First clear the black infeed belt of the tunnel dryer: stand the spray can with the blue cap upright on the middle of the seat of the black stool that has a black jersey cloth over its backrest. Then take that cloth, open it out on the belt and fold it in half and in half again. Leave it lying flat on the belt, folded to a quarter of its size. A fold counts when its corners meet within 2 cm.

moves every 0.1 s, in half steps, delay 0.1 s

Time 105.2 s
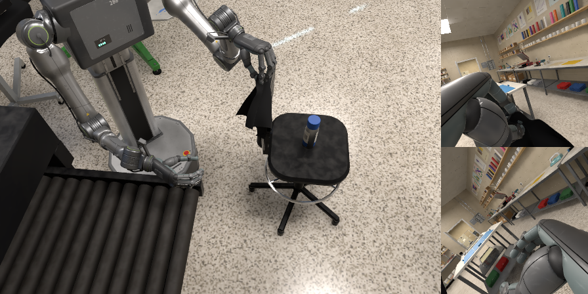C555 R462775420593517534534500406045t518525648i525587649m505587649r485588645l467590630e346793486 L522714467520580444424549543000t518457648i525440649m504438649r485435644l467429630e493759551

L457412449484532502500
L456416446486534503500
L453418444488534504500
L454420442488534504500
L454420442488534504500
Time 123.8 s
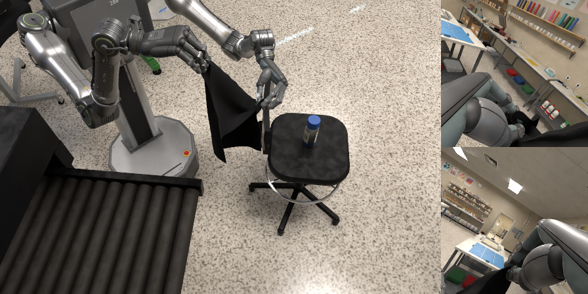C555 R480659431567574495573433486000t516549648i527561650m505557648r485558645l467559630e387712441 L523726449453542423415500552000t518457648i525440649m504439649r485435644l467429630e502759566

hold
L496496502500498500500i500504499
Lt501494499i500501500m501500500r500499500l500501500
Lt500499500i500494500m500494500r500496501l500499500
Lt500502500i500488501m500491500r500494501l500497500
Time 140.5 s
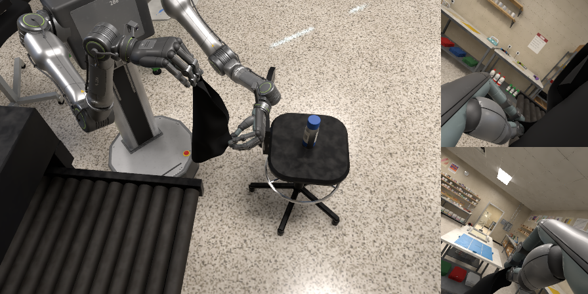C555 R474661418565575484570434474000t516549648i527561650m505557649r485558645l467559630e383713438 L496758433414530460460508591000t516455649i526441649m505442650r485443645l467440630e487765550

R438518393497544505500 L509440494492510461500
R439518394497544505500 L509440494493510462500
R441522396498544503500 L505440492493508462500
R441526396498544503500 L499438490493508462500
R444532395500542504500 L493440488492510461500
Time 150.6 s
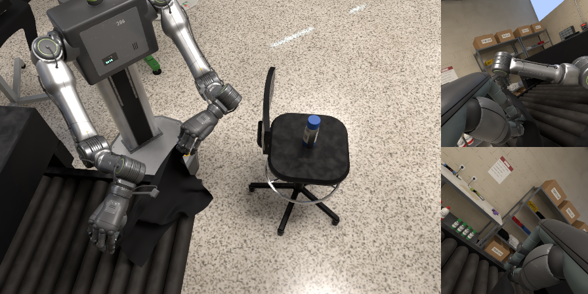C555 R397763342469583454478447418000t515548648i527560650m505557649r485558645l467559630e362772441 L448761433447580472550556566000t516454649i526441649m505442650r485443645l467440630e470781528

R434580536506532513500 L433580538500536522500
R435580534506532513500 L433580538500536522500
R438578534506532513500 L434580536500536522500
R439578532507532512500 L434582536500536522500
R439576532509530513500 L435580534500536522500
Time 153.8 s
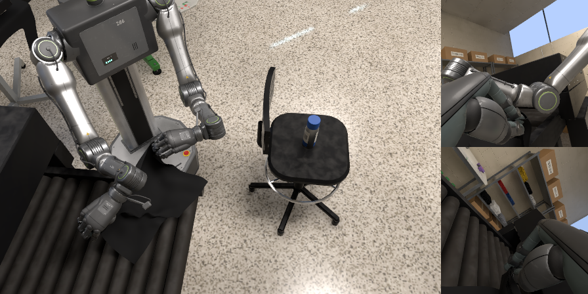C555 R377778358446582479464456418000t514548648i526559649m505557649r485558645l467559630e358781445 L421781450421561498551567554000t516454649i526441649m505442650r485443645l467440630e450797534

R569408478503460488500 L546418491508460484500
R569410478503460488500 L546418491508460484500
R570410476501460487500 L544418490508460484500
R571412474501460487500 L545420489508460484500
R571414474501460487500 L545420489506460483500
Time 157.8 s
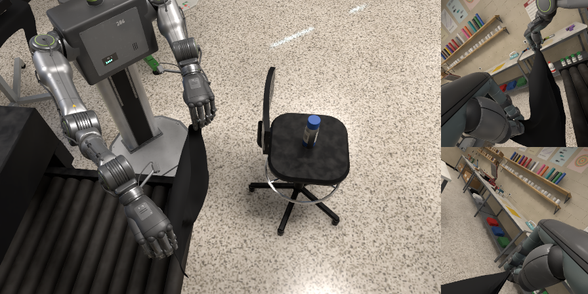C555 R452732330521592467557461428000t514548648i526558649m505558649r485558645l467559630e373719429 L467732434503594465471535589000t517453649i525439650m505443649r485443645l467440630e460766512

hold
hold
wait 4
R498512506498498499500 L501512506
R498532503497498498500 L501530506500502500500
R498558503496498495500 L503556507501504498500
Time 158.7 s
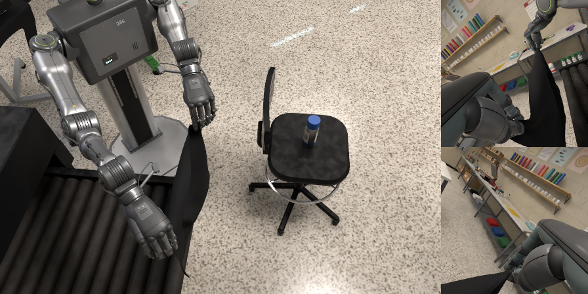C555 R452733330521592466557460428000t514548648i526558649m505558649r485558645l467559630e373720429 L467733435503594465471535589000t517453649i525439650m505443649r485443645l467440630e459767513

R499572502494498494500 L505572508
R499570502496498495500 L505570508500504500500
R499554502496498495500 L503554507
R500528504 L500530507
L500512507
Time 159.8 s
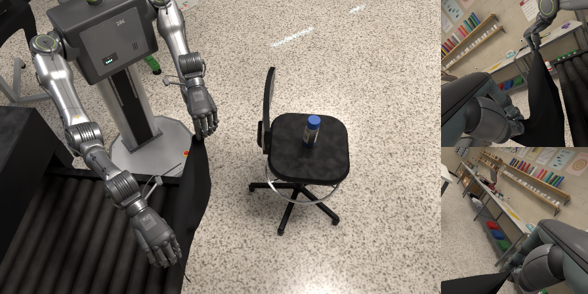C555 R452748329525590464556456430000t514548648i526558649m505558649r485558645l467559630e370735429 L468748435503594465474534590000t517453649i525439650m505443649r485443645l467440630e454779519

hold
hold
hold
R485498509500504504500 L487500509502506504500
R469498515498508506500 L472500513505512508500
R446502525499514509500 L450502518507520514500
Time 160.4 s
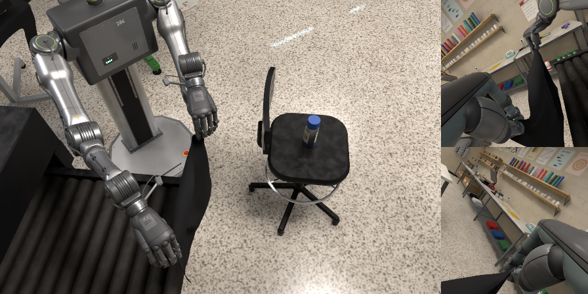C555 R452748329525590464556456430000t514548648i526558649m505558649r485558645l467559630e370735429 L467748436502594465474534590000t517453649i525439650m505443650r485443645l467440630e454779519

R431502529500516512500 L435504523510524518500
R420506532500520514500 L425508523511528524500
R417508530499522516500 L423510524513530525500
R419512526498524518500 L424514522512532526500
R420516525499524521500 L426518519513534528500
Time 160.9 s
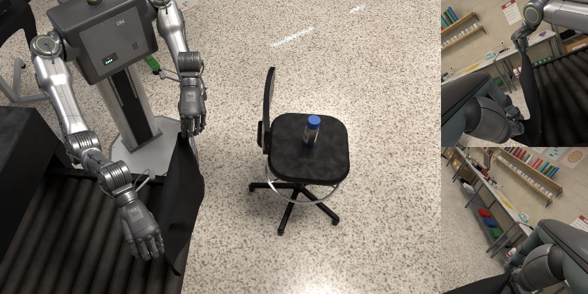C555 R437749335512591461551460424000t514548648i526558649m505558649r485558645l467559630e363749429 L453749440484595473487525596000t517453649i525438650m505442650r485443645l467440630e454779518

R422522521499526521500 L425524516513534528500
R422526518499526521500 L425526513513534528500
R421530516499526521500 L424530511513534528500
R421532516499526521500 L424532508512534529500
R424534515500524519500 L426534507514534530500
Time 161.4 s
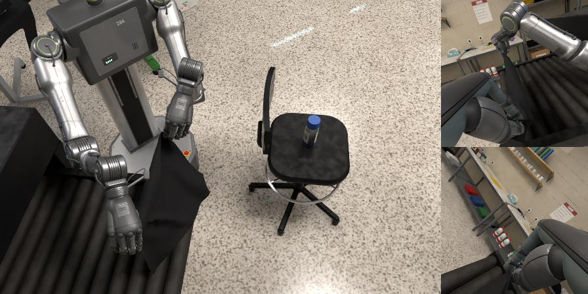C555 R421754338494591459542465416000t514548648i526558649m505558649r485558645l467559630e358759431 L437754443463592487505516599000t517453649i525438650m505442650r485443645l467440630e451780519

R426534515500524519500 L429538507514532530500
R435540513500522519500 L434542507513532528500
R446544510499522516500 L442548505512530526500
R459552509500518514500 L455554504511528524500
R470554507500514512500 L465560503509524523500
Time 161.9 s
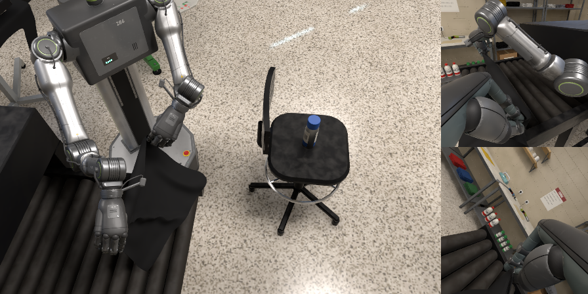C555 R403763341474588461530469410000t514548648i526558649m505558649r485558645l467559630e354768434 L419763445443581510529508595000t517453649i525438650m505442650r485443645l467440630e445784519

R480548506499510509500 L475556503509520520500
R485536505498508506500 L482544503506516516500
R492520505 L491526503503510509500
R495508504
hold
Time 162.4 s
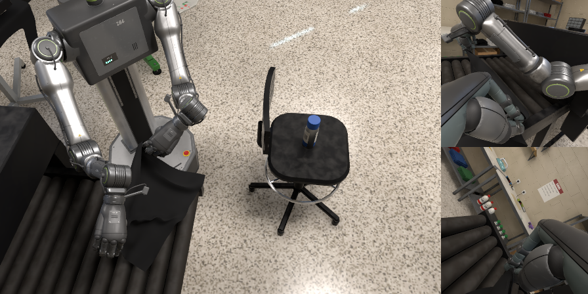C555 R398773342466587463525470408000t514548648i526558649m505558649r485558645l467559630e354773437 L413773445435572524542507591000t517453649i525438650m505442650r485443645l467440630e443786521

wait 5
L500498504
hold
R506490502 L505490503499498497500
R516474498501496498500 L513472501497494493500
R529450495502490494500 L527448498495488490500
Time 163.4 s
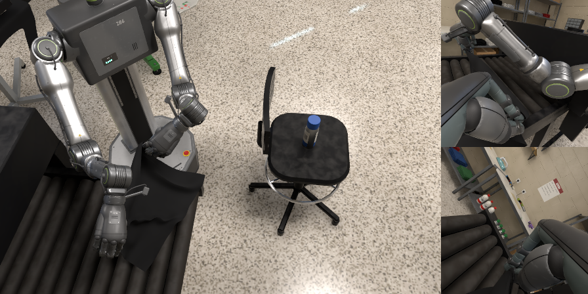C555 R398773342466586463525471408000t514548648i526558649m505558649r485558645l467559630e354773437 L413774445435572524542507591000t517453649i525438650m505442650r485443645l467440630e443787521

R543426492501486491500 L544422495493482486500
R555408488500484488500 L554402494490478482500
R561400487500482486500 L558392492490476479500
R562402485501480484500 L559392493489472476500
R565412485502478482500 L559396493487470475500
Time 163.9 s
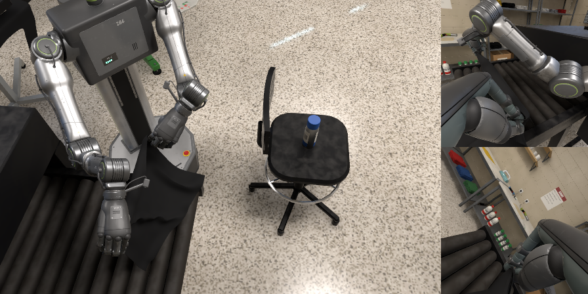C555 R408758339475589461532470410000t514548648i526558649m505558649r485558645l467559630e358762433 L423758443441580512530508595000t517453649i525438650m505442650r485443645l467440630e452779517

R569426482502476482500 L559404493487470475500
R573440483500476481500 L563414491487472475500
R578454482499478483500 L569426489487472475500
R584466480499478483500 L573438490489472476500
R587476480499480483500 L577448488489472476500
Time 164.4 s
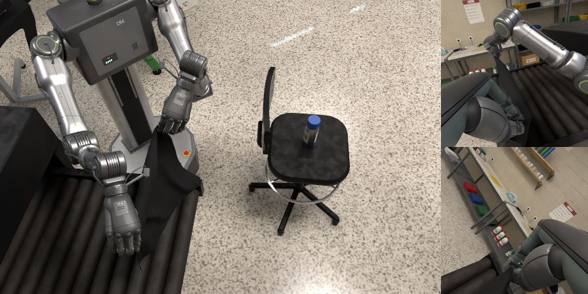C555 R424743334493591460542467416000t514548648i526558649m505558649r485558645l467559630e363746429 L437738439457590492510513599000t517453649i525438650m505442650r485443645l467440630e462765513

R586484481499480483500 L580458487489472476500
R581494481500482486500 L580466487488474478500
R575502484499484487500 L577476488490476479500
R565512487499486487500 L573486490490478482500
R553522491499486487500 L566500493492480483500
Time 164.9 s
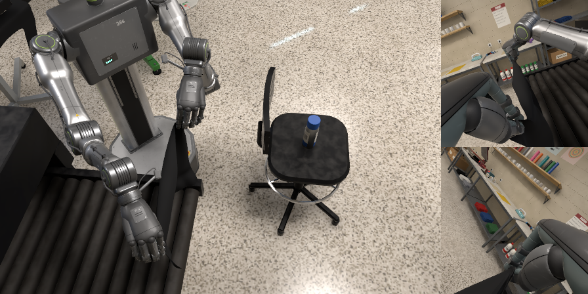C555 R442741329507592461550463422000t514548648i526558649m505558649r485558645l467559630e371732429 L453730435474594479494520598000t518453649i525438650m505443650r485443645l467440630e469758513

R539532494499488490500 L555516495494482484500
R524542496498490492500 L540532497494486487500
R512550500500492493500 L524546499495488490500
R502556504500494493500 L512558500497490491500
R497552505499494494500 L503556502495492492500
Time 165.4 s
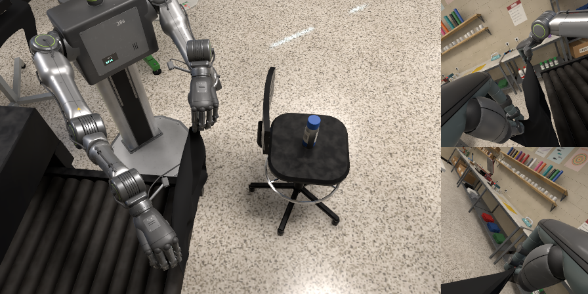C555 R453748327518591463554459427000t514548648i526558649m505558649r485558645l467559630e375726430 L467733433489595471482527595000t518453649i525438650m505443650r485443645l467440630e470762515

R496542507 L498548503497494493500
R496528507 L498532506
R496514509 L498518506499498497500
hold
hold
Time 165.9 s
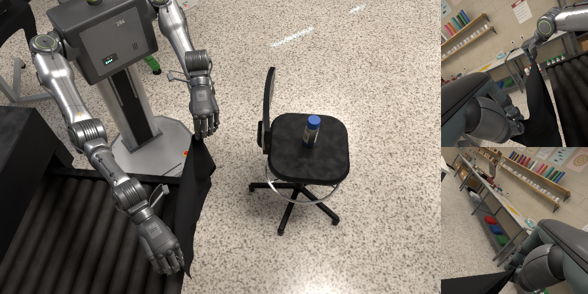C555 R453757326521590463555458428000t514548648i526558649m505558649r485558645l467559630e373733430 L468743432494595468480530593000t518453649i525438650m505443650r485443645l467440630e463772517

R498496506
hold
hold
hold
hold
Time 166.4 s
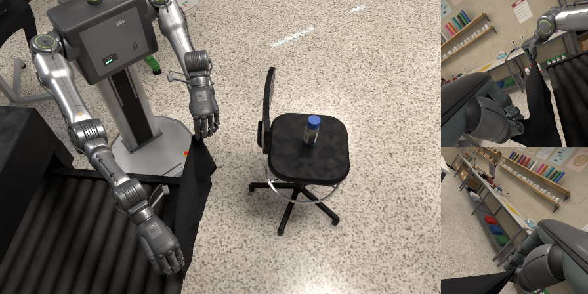C555 R453757326521590463555458428000t514548648i526558649m505558649r485558645l467559630e373733430 L468743432494595468479530593000t518453649i525438650m505443650r485443645l467440630e463772517

hold
hold
hold
hold
hold
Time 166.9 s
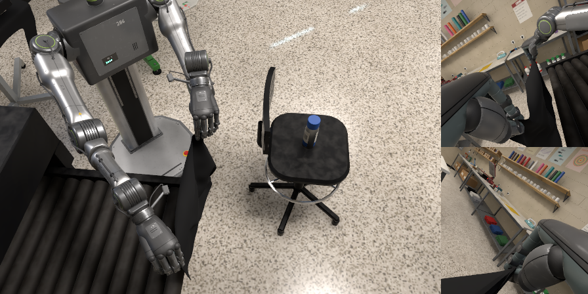C555 R453757326521590463555458428000t514548648i526558649m505558649r485558645l467559630e373733430 L468743432494595468479530593000t518453649i525438650m505443650r485443645l467440630e463772517

hold
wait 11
R501496524507498493500 L507480504498502499500
R508496543514498485500 L513460506496502500500
R516494567521498478500 L523434508493504500500
R523494586526496474500 L531418511491506499500
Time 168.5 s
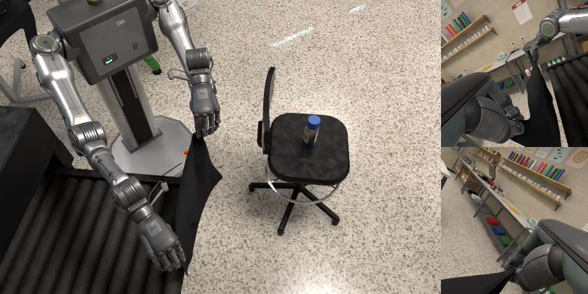C555 R454757329524591466554458427000t514548648i526558649m505558649r485558645l467559630e372736430 L469741432494594468480531593000t517453649i525438650m505443650r485443645l467440630e465770517

R527494598530496472500 L537406512489508498500
R530496605531496470500 L537400512487508499500
R531496608534496469500 L538398510487508499500
R531496608534496469500 L538398510487508499500
R530494605534496469500 L538400510488510500500
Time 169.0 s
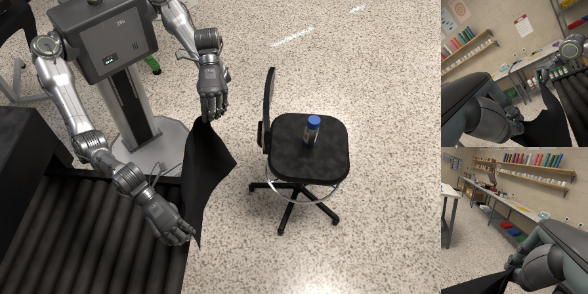C555 R461756352546588487546464419000t514548648i526558649m505558649r485558645l467559630e367753433 L477719434493591460486539591000t517453649i525439650m505443650r485443645l467440630e480756518

R528496604532496468500 L538400510487510499500
R528498604533494467500 L540400512487508499500
R527498606535494468500 L542400513487508499500
R526498604534496469500 L543400514487508499500
R524498606534496469500 L545402512487510499500
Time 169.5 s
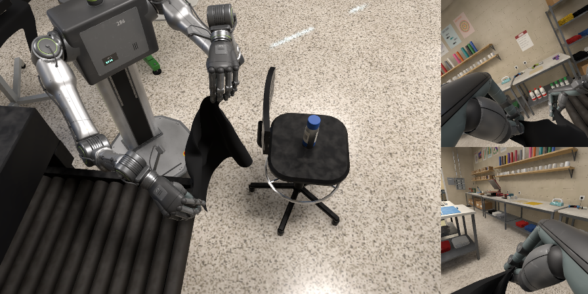C555 R468755374566575509541474413000t514548648i526558649m505558649r485558645l467559630e365766438 L486697435491588453493547588000t517453649i525439650m505443650r485443645l467440630e493739522

R523500605532496468500 L547404511485510497500
R523500605532494468500 L547404511485510497500
R521500604532494468500 L549406513485510497500
R521500604533496467500 L549406513484510499500
R521500604532496468500 L550406511482510498500
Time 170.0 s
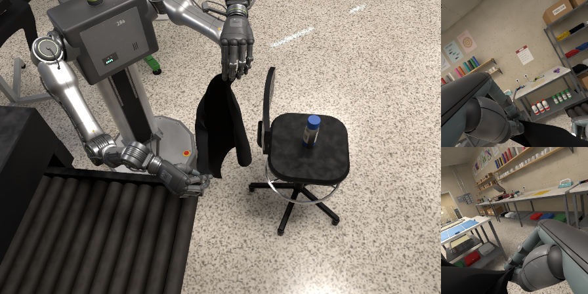C555 R474755395579556524539485409000t514548648i526558649m505558649r485558645l467559630e365780448 L495679436489583446500554584000t517453649i525439650m505443650r485443645l467440630e502722527

R522500602531496470500 L550408511482508498500
R519500588529496473500 L543420511487508499500
R513500568524496477500 L532436509489506498500
R506500542515496484500t505513496i498494498m500498499r500502500l500503500 L516460505
R500498519508498491500t504504498i499503500m500505500r500507500l500506500
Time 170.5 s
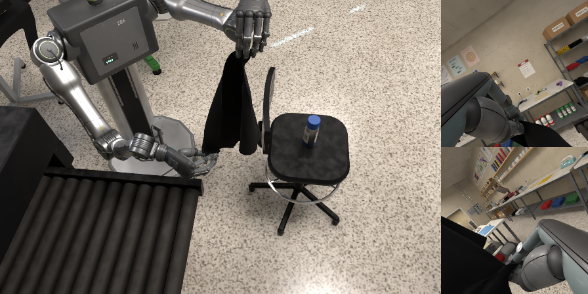C555 R479754417588529536539498408000t514548648i526559649m505558649r485558645l467559630e367792462 L506659438485577438507563577000t517453649i525439650m505443650r485443645l467440630e506707532

Rt504497500i499510502m500508501r500508500l500509500
Rt505496500i499505499m500508501r500508500l500508500 L497498501
Rt505496500i499507498m500505499 L497498501
Ri500507498m500502499
Rt500499500i500505500l500501500
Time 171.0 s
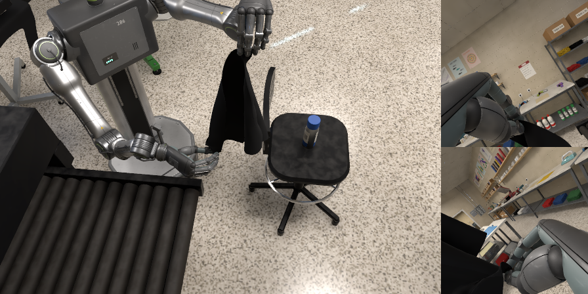C555 R479754418589526537539499408004t518544648i524564649m505567650r485568645l467570630e367794464 L507658438486577437507564577000t517453649i525439650m505443650r485443645l467440630e507705533

Rt499498500i501503501m500503500r500502500l500503500
Ri500502501r500503500l500503500
Rt500498500
Rt500496500i500504500m500504500r500504500l500504500
hold
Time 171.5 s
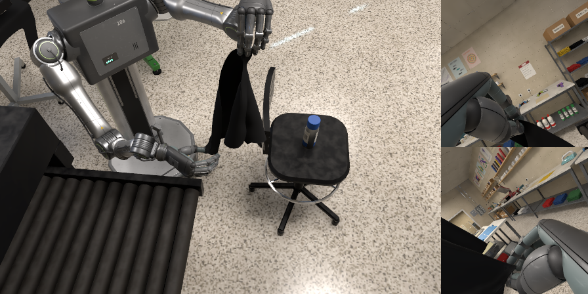C555 R479754418589526538539499408012t518541648i525571649m505570649r485571645l467573630e367794464 L507658438486577437507564577000t517453649i525439650m505443650r485443645l467440630e507705533

hold
Rm500502500r500502500l500501500
Rt500497500i500503500m500504500r500504500l500503500
Rm500503500r500503500
hold
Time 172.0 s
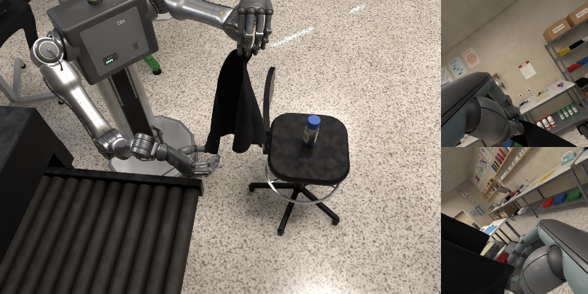C555 R479754418589526538539499408021t518537648i525575649m505576649r485576645l467578630e367794464 L507658438486577437507564577000t517453649i525439650m505443650r485443645l467440630e507705533

Rt500498500i500501500m500501500r500501500l500502500
R491500499i500501500m500501500r500501500
R482502495500502500500t500498500i500502500m500501500r500502500
R470506488500506500500t501497500i500503500m500503500r500503500l500503500
R460506484500508500500t501498500i500502500m500502500r500502500l500502500
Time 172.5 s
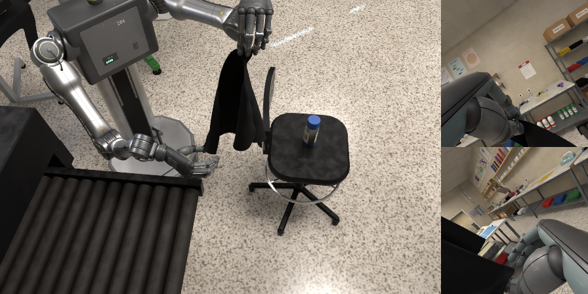C555 R478754417589527537538499408027t517534648i525578649m505578649r485579645l467581630e366794464 L507658438486577437507564577000t517453649i525439650m505443650r485443645l467440630e507705533

R455508481502510501500t500496500i500504500m500504500r500504500l500504500
R454510480501510503500t500498500i500502500m500502500r500501500l500502500
R459506483t500496500i500503500m500504500r500503500l500504500
R468506487500506500500i500502500
R480502494r500502500
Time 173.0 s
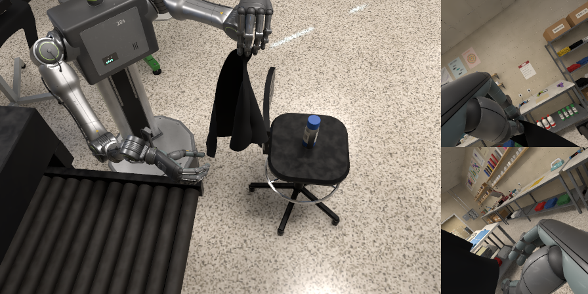C555 R469756413591528531532500405036t518529648i525582649m505583649r485583645l467586630e360797463 L507658438486577437507564577000t517453649i525439650m505443650r485443645l467440630e507705533

R489500498
R496498500500500500500
R497498501
hold
hold
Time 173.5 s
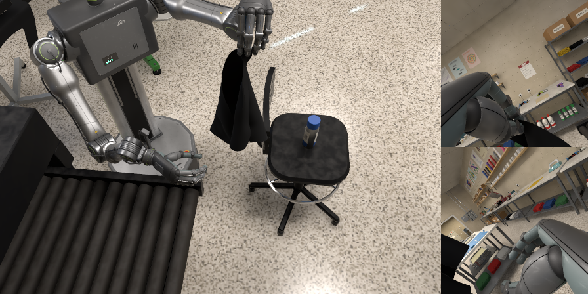C555 R467757412591527530531500405038t518528648i525583649m505584649r485584645l467587630e358798463 L507658438486577437507564577000t517453649i525439650m505443650r485443645l467440630e507705533

hold
hold
R497498498 L492498502
hold
hold
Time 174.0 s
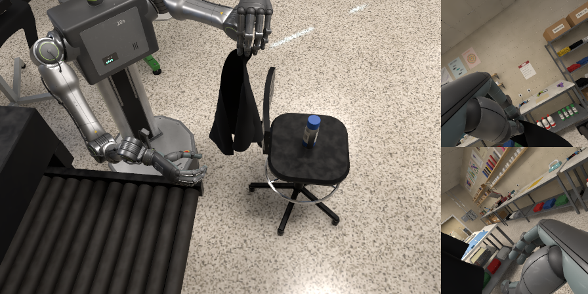C555 R467757412591527530531500405038t518528648i525583649m505584649r485584645l467587630e358798463 L506658438486577437507564577000t517453649i525439650m505443650r485443645l467440630e507705533

hold
hold
hold
hold
hold
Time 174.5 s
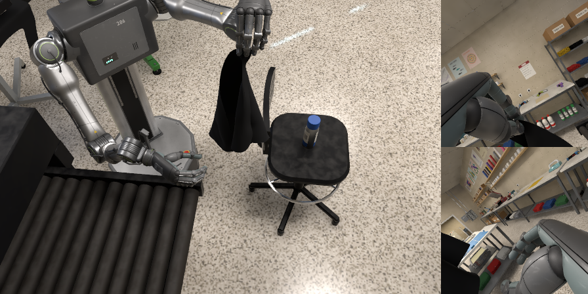C555 R467757411591527530531500405038t518528648i525583649m505584649r485584645l467587630e357798462 L506658438486577437507564577000t517453649i525439650m505443650r485443645l467440630e506705533

hold
hold
hold
hold
hold
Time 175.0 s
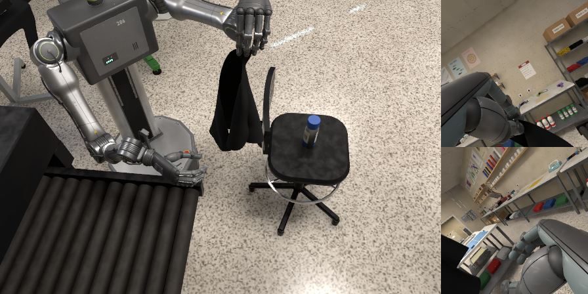C555 R467757411591527530531500405038t518528648i525583649m505584649r485584645l467587630e357798462 L506658438486577437507564577000t517453649i525439650m505443650r485443645l467440630e506705533

hold
hold
hold
hold
hold
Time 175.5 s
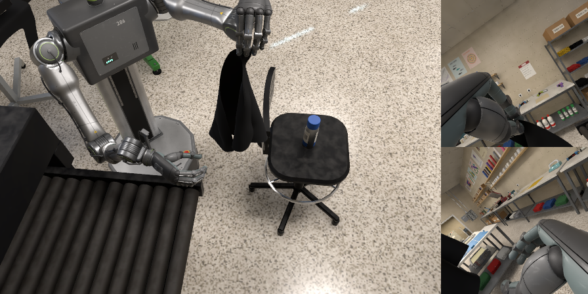C555 R467757411591527530531500405038t518528648i525583649m505584649r485584645l467587630e357798462 L506658438486577437507564577000t517453649i525439650m505443650r485443645l467440630e506705533

hold
hold
hold
hold
hold
